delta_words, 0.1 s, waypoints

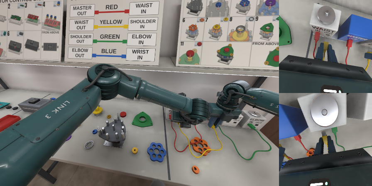R 371 385 314, 1 100 2, 99 -1 -15, 14. L 204 381 338, 9 84 54, 99 0 -16, 14. Base. Camera 438, 0 53 85, 100 0 0

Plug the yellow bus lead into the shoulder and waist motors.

R away 9 cw 1 close 14 L right 2 down 1 away 5 tipaway 2 close 14 B500501500
